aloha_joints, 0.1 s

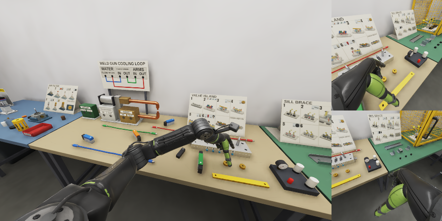R joints 55 86 -33 119 86 -74 71, 434 -335 211, 9 50 -86, 89 -42 -16, 72, tips 15 -12 123, 15 106 124, 6 44 75, -10 40 66, -21 39 60. L joints 61 25 -49 98 49 -72 67, 568 8 136, 0 -56 -83, -100 1 0, 72, tips 15 12 123, 15 -106 124, 6 -44 75, -10 -40 66, -21 -39 60. Torso joints 381. Base. Head 34 25. Camera 99 49 532, 75 50 -43, 56 -83 0
[1.066, 0.441, -0.858, 1.710, 0.858, -1.251, 1.161, 0.75, 0.015, 0.012, 0.123, 0.015, -0.106, 0.124, 0.006, -0.044, 0.075, -0.010, -0.040, 0.066, -0.021, -0.039, 0.060, 0.963, 1.497, -0.573, 2.084, 1.501, -1.295, 1.237, 0.75, 0.015, -0.012, 0.123, 0.015, 0.106, 0.124, 0.006, 0.044, 0.075, -0.010, 0.040, 0.066, -0.021, 0.039, 0.060, 0.381, 0.000, 0.000, 0.000, 0.590, 0.445]

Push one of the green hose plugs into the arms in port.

[1.064, 0.445, -0.856, 1.708, 0.863, -1.247, 1.156, 0.74, 0.015, 0.012, 0.123, 0.016, -0.106, 0.124, 0.006, -0.043, 0.075, -0.010, -0.040, 0.067, -0.021, -0.039, 0.060, 0.968, 1.485, -0.572, 2.086, 1.493, -1.307, 1.244, 0.75, 0.015, -0.012, 0.123, 0.016, 0.106, 0.124, 0.006, 0.043, 0.075, -0.010, 0.040, 0.067, -0.021, 0.039, 0.060, 0.381, 0.002, 0.005, 0.007, 0.590, 0.445]
